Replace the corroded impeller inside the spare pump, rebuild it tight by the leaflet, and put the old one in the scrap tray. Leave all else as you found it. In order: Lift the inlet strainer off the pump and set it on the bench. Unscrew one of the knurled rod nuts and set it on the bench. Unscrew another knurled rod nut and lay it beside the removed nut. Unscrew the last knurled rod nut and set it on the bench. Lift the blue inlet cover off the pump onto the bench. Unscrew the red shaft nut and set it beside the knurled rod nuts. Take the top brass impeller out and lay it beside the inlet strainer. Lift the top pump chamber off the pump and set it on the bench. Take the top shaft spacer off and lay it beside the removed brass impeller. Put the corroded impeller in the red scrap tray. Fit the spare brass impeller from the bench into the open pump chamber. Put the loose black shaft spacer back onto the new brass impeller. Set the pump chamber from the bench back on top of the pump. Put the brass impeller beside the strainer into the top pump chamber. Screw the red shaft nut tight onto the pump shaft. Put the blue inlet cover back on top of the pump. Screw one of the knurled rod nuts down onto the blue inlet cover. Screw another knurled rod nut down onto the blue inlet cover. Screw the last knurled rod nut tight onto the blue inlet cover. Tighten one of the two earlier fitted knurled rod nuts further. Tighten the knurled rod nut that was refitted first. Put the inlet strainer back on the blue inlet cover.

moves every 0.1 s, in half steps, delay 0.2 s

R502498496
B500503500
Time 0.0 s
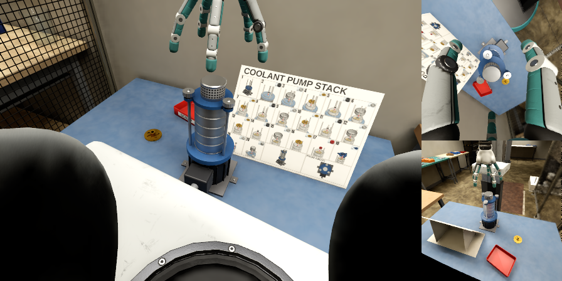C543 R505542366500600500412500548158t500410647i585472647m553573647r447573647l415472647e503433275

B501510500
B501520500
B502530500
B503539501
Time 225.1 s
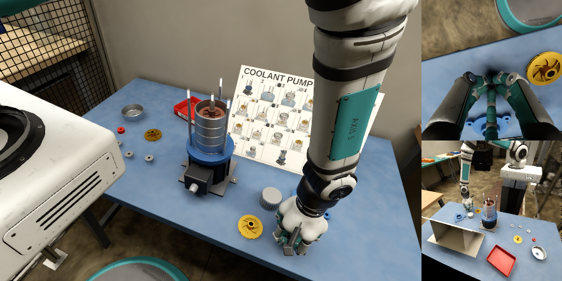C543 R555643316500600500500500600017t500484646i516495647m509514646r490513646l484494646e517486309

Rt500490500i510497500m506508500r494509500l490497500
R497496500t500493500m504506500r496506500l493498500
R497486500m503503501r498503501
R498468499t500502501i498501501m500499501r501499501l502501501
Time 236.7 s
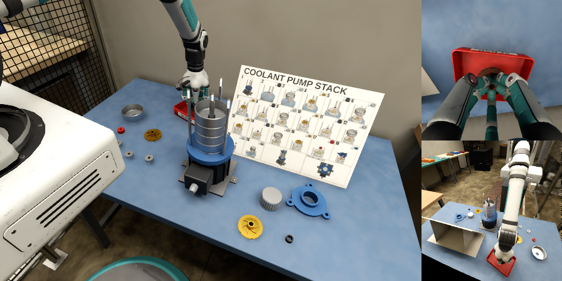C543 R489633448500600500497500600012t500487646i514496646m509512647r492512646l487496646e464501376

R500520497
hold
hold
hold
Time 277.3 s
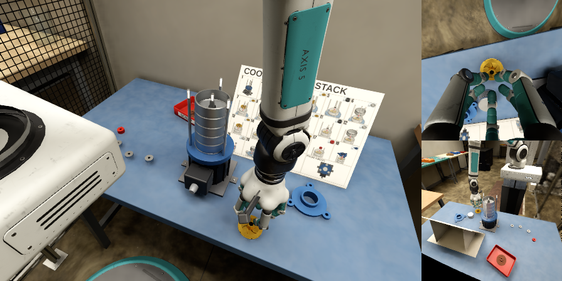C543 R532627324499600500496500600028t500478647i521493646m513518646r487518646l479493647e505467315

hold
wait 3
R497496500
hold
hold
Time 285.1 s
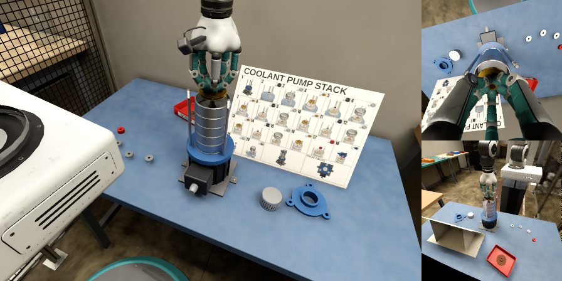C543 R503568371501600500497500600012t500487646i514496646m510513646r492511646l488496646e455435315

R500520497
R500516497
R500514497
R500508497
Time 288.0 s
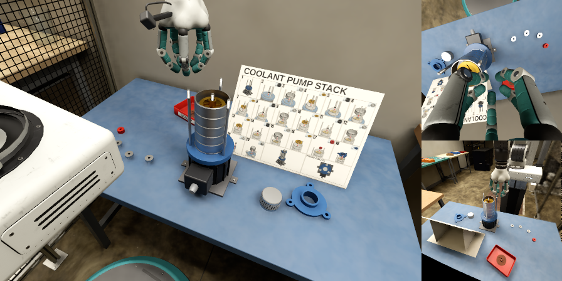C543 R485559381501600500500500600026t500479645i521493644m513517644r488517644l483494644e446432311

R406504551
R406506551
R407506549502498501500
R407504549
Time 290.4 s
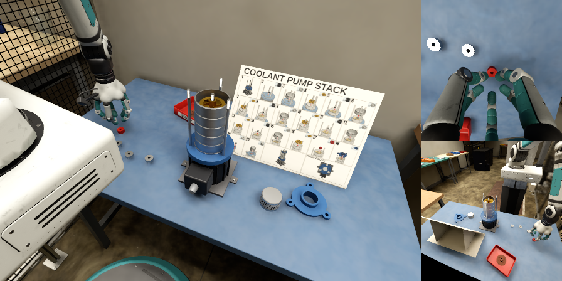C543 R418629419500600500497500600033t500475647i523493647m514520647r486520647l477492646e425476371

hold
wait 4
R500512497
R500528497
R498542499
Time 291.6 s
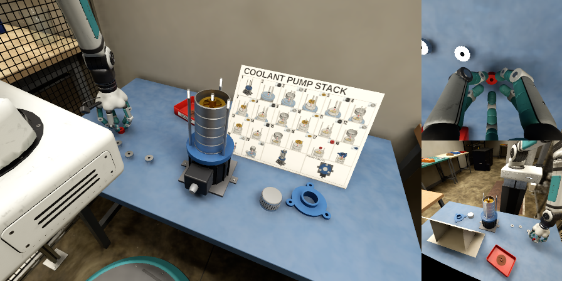C543 R418637419500600500497500600033t500475647i523493647m514520647r486520647l477492646e424484375

R501506498500500500500t500505500i495502500m497495500
Rt500506500i494502500m497495500r503495500l504501500
Rt500506500i495502500m497495500r503495500l505502500
Rt500501499i499500499m499499499r501499499
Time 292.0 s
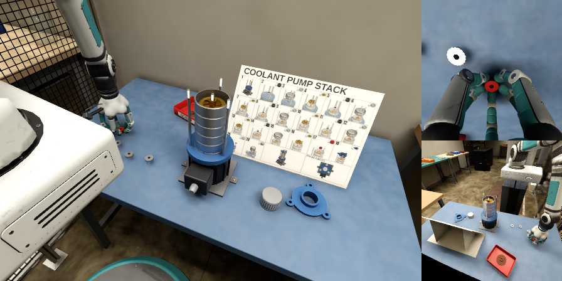C543 R418643419501600500497500600025t500479647i519494647m512517647r488517647l479493647e424488376

Rt500500499i500500499l502501500
Rt500507497i492502496m495493496r505493496l505502497
Rt500511496i486504494m492489494r508488494l510503494
R500498497t500514494i482506491m489485491r511485491l515504491
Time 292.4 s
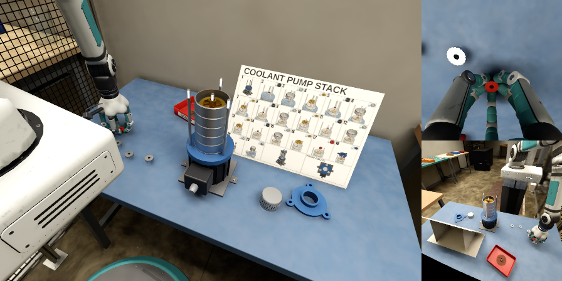C543 R418643419500600500497500600022t500481647i518494647m511515647r489516647l482494647e424488376

R500488497
R500472497500496500500i484505491
R500444497500486500500
R501422498500474500500
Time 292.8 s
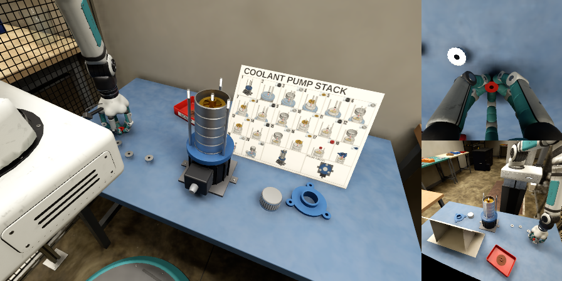C543 R418642419501600500497500600019t500483647i516495647m510514647r489515647l483494646e424487376

R501404498500466500500
R500394497500462500500
R500388497500462500500
R500388497500462500500
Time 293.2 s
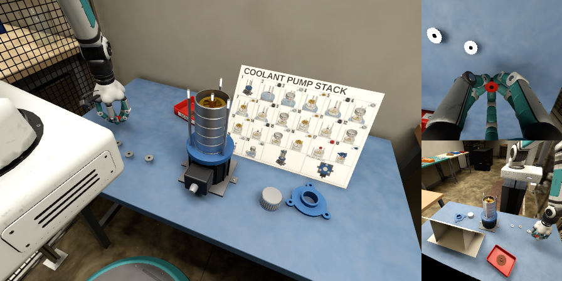C543 R418627419501600500479500598019t500483647i516495647m510514647r489514647l483494646e425475370

R500390497498460499500
R501390498498460499500
R505390497497460500500
R512390492499458502500
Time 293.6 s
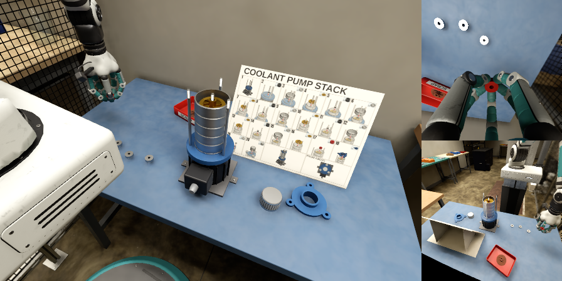C543 R418603419501600501452500588019t500483647i516495647m510514647r489514647l483494646e426458358

R524394484500454500500
R538400475498450499500
R556414466498448499500
R569428459500448500500m492485491l514505492
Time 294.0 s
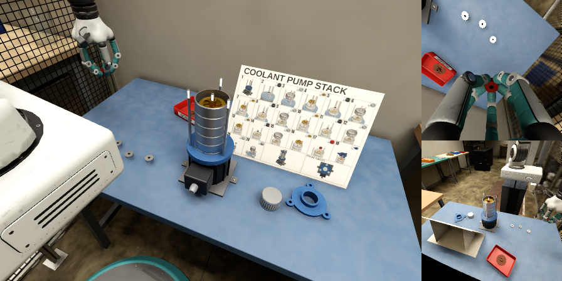C543 R419582418500600501429500571019t500483647i516495647m510514647r489514647l483494646e430446344

R583446453500450500500
R590462448498452499500
R594478446498456499500
R595488445498460499500
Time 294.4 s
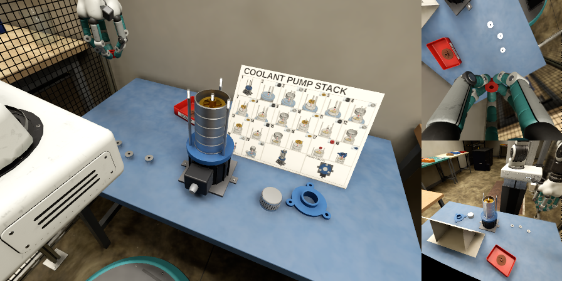C543 R435564409500600501406500534019t500483647i516495647m510514647r489515647l483495646e436437329

R595492445498460499500
R595492445498460499500
R597492446498460499500
R598492445498460499500
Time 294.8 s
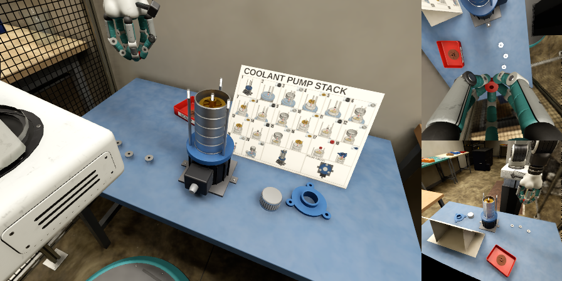C543 R455560397500600500400500503019t500483647i516495647m511514647r489515647l483495646e441434319

R598492445501462498500
R597494443501462498500
R595492445500460497500
R597492446498460499500
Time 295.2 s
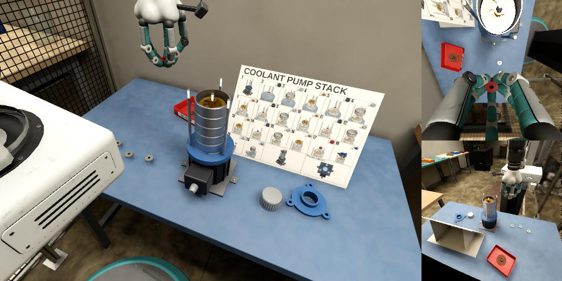C543 R476559386500600500404500474019t500483647i516495647m511514647r489515647l483495646e444432313

R590498451498464499500
R578506456498470499500
R549516471500480497500
R522522487500490497500
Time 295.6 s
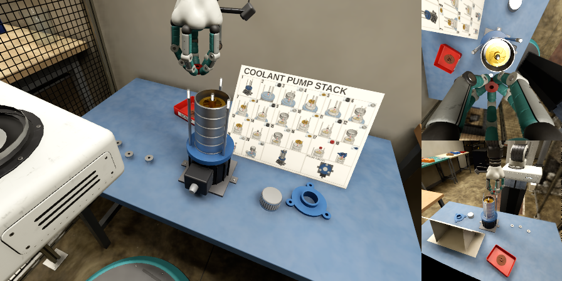C543 R496558375499600501415500447019t500483647i516495647m511514647r489515647l483495646e448432310

R507516495t500513493m491486491l514504492
hold
hold
hold
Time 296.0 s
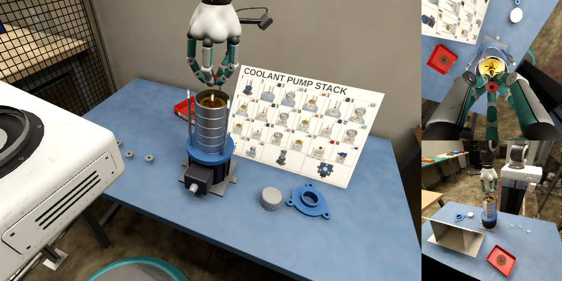C543 R503561371500600500421500439019t500483647i516495647m511514647r489515647l483495646e452433312

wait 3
R500506497
R501514498
R501520498
R501520498
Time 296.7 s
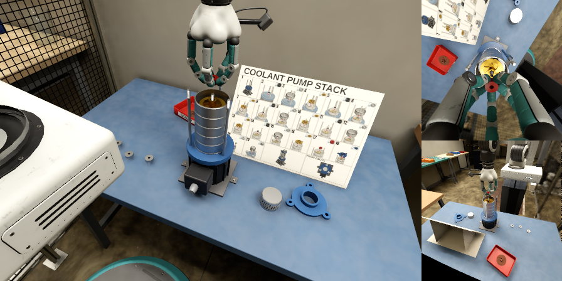C543 R503562371501600500421501439019t500483647i516495647m510514647r489515647l483494646e452433312

R500520497
R500518497
R500518497
R500518497
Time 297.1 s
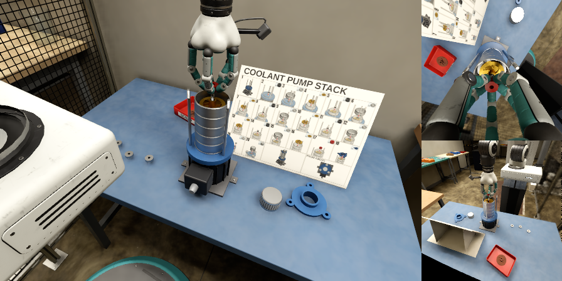C543 R503566371501600500421500439019t500483647i516495647m510514647r489515647l483494646e454434315

R500516497
R500514497
R500508497
hold
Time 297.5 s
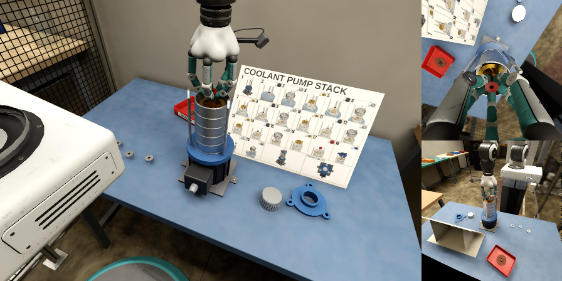C543 R503570371501600500421501439019t500483647i516495647m510514647r489515647l483494646e456435317

R498500499
hold
R498500499500502503500
R498500499500514503500
R498500499500530500500
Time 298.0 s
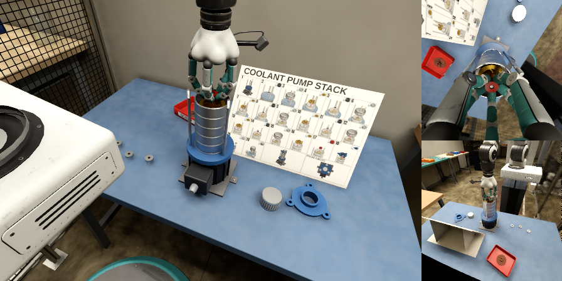C543 R503572371501600500420500439019t500483647i517495647m511514647r490514647l483494646e456436317

R498500499500554500500
R498500499500574500500
R498500499500590500500
R498500499500602500500i484506491m490487491l514503492
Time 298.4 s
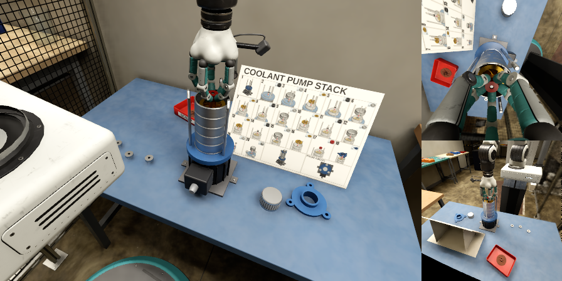C543 R503572371500600500406500466019t500483647i516495647m511514647r490515647l483495646e457436318

R498500499500606500500
R498500499500606500500
R498500499500608500500
R498500499500608500500
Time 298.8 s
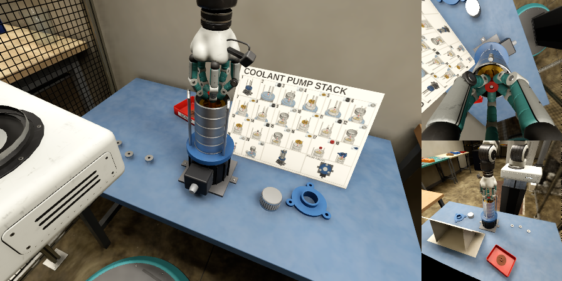C543 R503572371500600500404500529019t500483647i517495647m510514647r490515647l483494646e457436318

R498500499500606500500
R498500499500606500500
R498500499501606498500
R501500498501606498500
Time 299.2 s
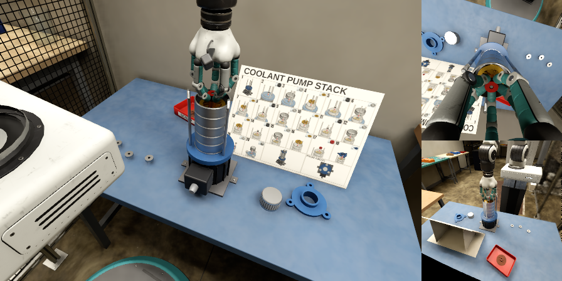C543 R503572371500600500463500593019t500483647i516495647m510514647r489514647l483494646e457436318

R501500498500606500500
R501500498502606501500
R500500497502606501500
R500500497500606500500
